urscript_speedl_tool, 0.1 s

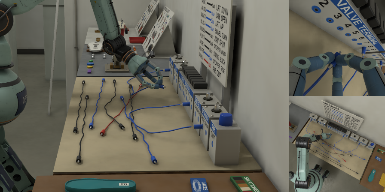R 68 482 1859, 74 55 -40, -16 -43 -89, 7, tips 0 -14 146, 5 3 143, -12 8 146. Base. Camera 1344, 1 28 96, 100 -2 0

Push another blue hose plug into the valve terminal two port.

speedl(in_tool([0.040, -0.076, -0.005, 0.50, 0.31, -0.41]), a=5)
rq_move(255)
set_thumb([0.000, 0.000, 0.000])
set_index([0.000, 0.000, 0.000])
set_middle([0.000, 0.000, 0.000])
set_base([0.000, 0.000, 0.00])
